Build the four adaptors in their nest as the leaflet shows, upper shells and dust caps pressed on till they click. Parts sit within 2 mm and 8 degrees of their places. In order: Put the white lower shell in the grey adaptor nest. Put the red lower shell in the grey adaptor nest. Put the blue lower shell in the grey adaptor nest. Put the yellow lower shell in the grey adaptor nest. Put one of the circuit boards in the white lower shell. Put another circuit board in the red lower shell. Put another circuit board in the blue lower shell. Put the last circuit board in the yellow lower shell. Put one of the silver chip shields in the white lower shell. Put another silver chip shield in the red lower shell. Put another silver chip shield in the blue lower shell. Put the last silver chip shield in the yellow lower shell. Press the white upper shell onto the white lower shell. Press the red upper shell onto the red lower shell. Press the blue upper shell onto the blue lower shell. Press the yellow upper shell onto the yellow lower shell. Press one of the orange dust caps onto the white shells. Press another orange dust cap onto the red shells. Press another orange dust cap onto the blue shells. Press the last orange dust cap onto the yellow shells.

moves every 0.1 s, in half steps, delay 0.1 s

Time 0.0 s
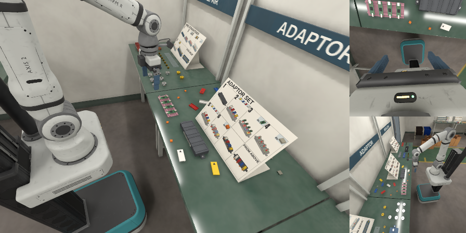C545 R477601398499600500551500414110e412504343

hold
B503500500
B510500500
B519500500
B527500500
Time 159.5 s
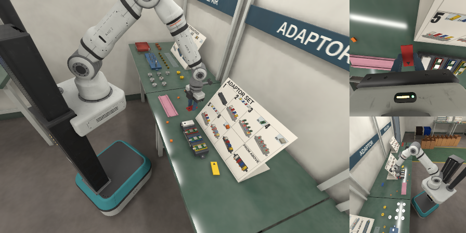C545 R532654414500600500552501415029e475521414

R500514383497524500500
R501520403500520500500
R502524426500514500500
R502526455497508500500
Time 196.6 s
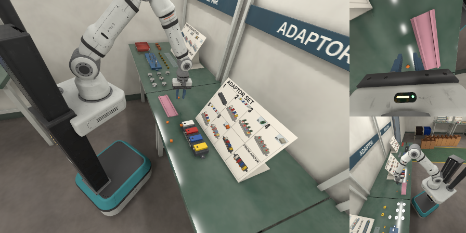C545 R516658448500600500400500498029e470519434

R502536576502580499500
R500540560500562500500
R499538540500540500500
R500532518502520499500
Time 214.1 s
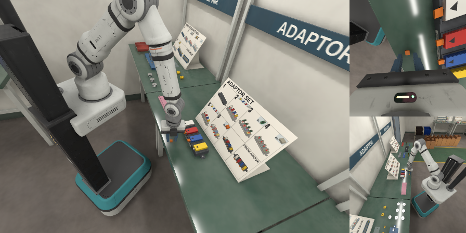C545 R505669370500600499599500510029e472524384

hold
hold
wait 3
R500504500
R500508500500500500495
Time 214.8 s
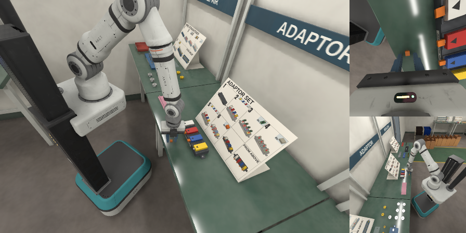C545 R505670370500600499599500510029e473525384

R500510500
R500508500
hold
hold
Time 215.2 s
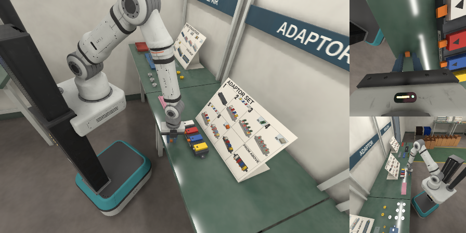C545 R505672370500600499599500510024e474526383

R500500500500500500496
hold
R500500500500500500480
hold
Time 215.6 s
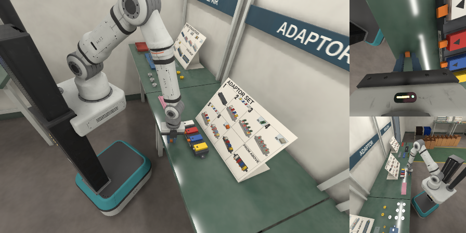C545 R505672370500600499599500510020e474526383

hold
hold
hold
hold
R500486500
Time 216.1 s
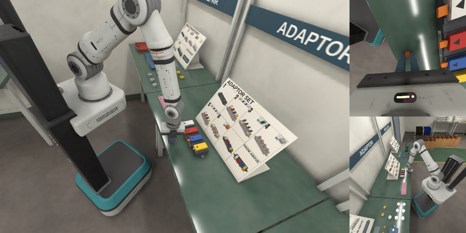C545 R505672370500600499599500510012e474526383

R504470499500504500500
R512450493500522500500
R525440483500542500500
R540444473500566500500
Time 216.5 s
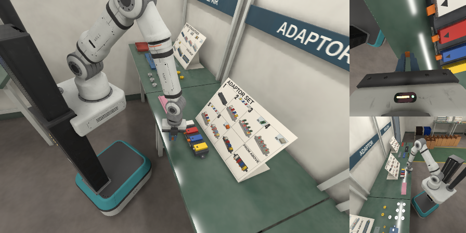C545 R507665369500600499600500500012e471523385

R549456465500584500500
R556472462500594500500
R555486460501594502500
R554500461500590500500
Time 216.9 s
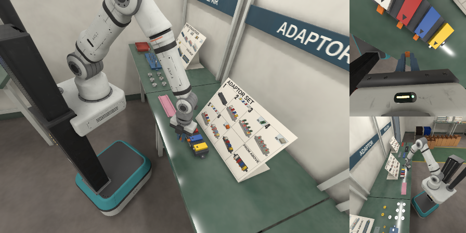C545 R517657361500600499582500442012e468521384

R548514464500582500500
R537526472499566498500
R526534481500546500500
R515532490500526500500
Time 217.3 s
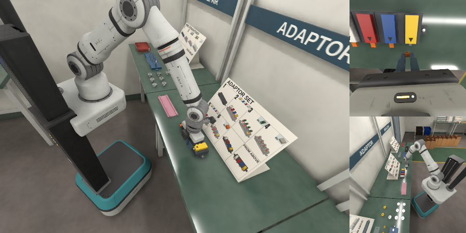C545 R526660354499600500540500408012e473527380

R506526498
R502516499499502498500
R500508500
R500504500
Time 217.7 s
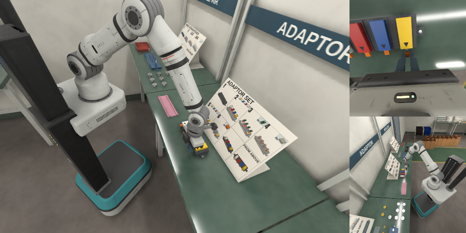C545 R527665353499600500533500406012e477532378

hold
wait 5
R503498503
R505498503
R508500504
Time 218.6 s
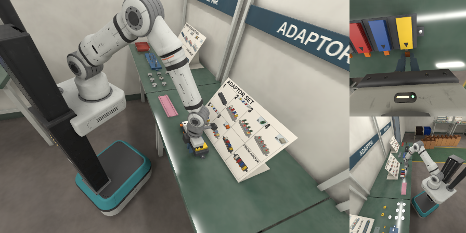C545 R528665354499600500533500406012e477532379

R508500504
R509500505
R511500504
R511500504
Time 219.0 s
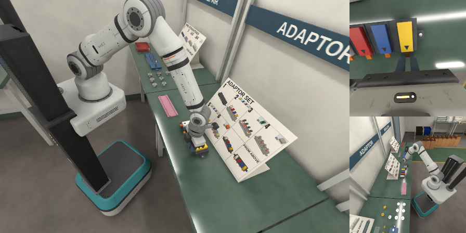C545 R529665354499600500533500406012e478533379

R508500504
R501500502
R497500500
hold
